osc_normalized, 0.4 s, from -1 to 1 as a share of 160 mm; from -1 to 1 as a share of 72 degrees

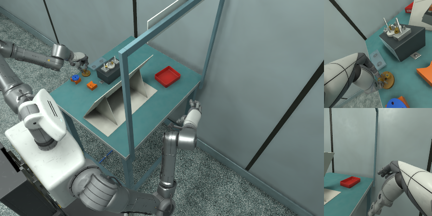R 645 -167 164, 34 63 -70, 89 2 45, 104, tips 9 -10 133, 25 112 135, 7 113 135, -11 113 131. L 515 538 28, 0 0 -100, -99 -12 0, 1, tips 16 -37 134, 17 -61 135, 7 -48 75, -11 -44 66. Base. Camera -19 -591 1220, 45 39 -80, 70 -71 5

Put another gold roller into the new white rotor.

[0.000, 0.000, 0.000, 0.000, 0.000, 0.000, -1.00, 0.000, 0.000, 0.000, 0.000, 0.000, 0.000, 0.000, 0.000, 0.000, 0.000, 0.000, 0.000, 0.031, -0.037, 0.310, 0.000, 0.000, 0.000, 1.00, 0.001, -0.006, -0.003, 0.000, 0.000, 0.000, 0.000, -0.001, -0.020, 0.000, -0.008, -0.024, 0.000, 0.000, 0.000]
